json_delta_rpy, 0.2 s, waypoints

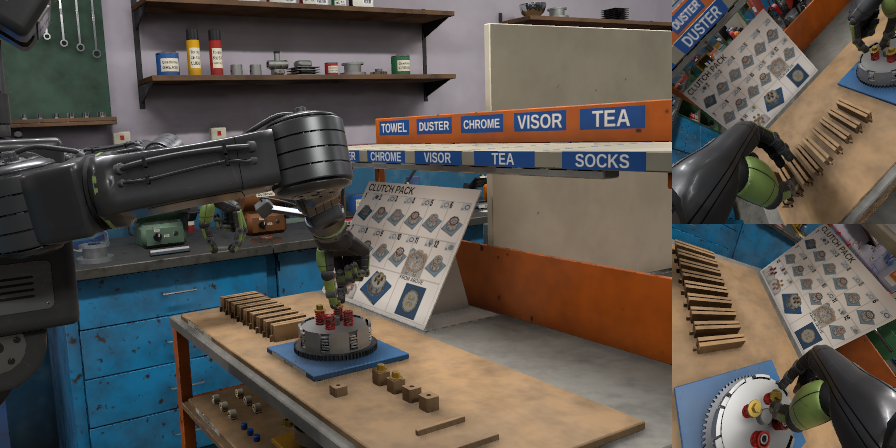R 536 -30 109, 0 -1 -100, 78 62 0, 8, tips 15 30 125, 15 63 126, 6 43 74, -10 41 65, -22 39 59. L 448 283 172, -2 -1 -100, -97 25 2, 21, tips 15 -29 125, 24 -65 126, 6 -64 125, -10 -41 66, -21 -39 59. Base. Camera -30 -1052 398, 48 87 -14, 87 -49 -5

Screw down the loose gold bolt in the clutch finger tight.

{"right": {"position": {"x": 1.3, "y": 0.7, "z": -0.1}, "rotation": {"roll": 0.5, "pitch": 0.2, "yaw": 16.9}, "thumb": {"thumb_x": 0.2, "thumb_y": 0.1, "thumb_z": 0.0}, "index": {"index_x": 0.5, "index_y": 0.0, "index_z": 0.0}, "middle": {"middle_x": -0.8, "middle_y": 0.1, "middle_z": 0.3}, "ring": {"ring_x": 0.0, "ring_y": 0.0, "ring_z": 1.1}, "little": {"little_x": 0.2, "little_y": 0.4, "little_z": 0.3}}, "left": {"position": {"x": -0.1, "y": -0.1, "z": 0.0}, "thumb": {"thumb_x": 0.1, "thumb_y": 0.2, "thumb_z": 0.0}, "index": {"index_x": 0.0, "index_y": 0.7, "index_z": -0.1}, "middle": {"middle_x": 0.0, "middle_y": 0.1, "middle_z": -0.5}, "ring": {"ring_x": 0.0, "ring_y": -0.1, "ring_z": 0.0}, "little": {"little_x": 0.2, "little_y": 0.1, "little_z": 0.0}}}
